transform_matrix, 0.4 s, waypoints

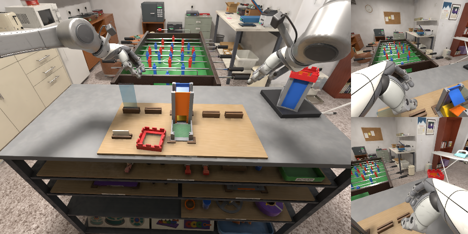R 632 -249 248, 38 43 -82, 73 -69 -3, 38, tips 14 24 134, 26 78 135, 7 78 135, -11 43 72. L 752 142 210, -1 -56 -83, -100 4 -1, 30, tips 15 -28 134, 25 -74 136, 7 -74 135, -11 -43 71. Camera 142 0 484, 78 0 -63, 0 -100 0
right matrix: 0.572 0.727 0.379 0.632 0.584 -0.686 0.434 -0.249 0.576 -0.027 -0.817 0.248; gripper: 0.038; thumb: 0.014 0.024 0.134; index: 0.026 0.078 0.135; middle: 0.007 0.078 0.135; ring: -0.011 0.043 0.072
left matrix: -0.043 -0.999 -0.014 0.752 -0.828 0.044 -0.560 0.142 0.560 -0.012 -0.829 0.210; gripper: 0.030; thumb: 0.015 -0.028 0.134; index: 0.025 -0.074 0.136; middle: 0.007 -0.074 0.135; ring: -0.011 -0.043 0.071

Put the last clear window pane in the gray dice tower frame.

right matrix: 0.573 0.727 0.379 0.632 0.584 -0.686 0.434 -0.248 0.575 -0.027 -0.817 0.248; thumb: 0.015 0.024 0.134; index: 0.025 0.078 0.135; middle: 0.007 0.079 0.135
left matrix: -0.026 -1.000 -0.015 0.756 -0.833 0.030 -0.552 0.202 0.552 -0.002 -0.834 0.192; thumb: 0.015 -0.027 0.134; middle: 0.007 -0.075 0.135
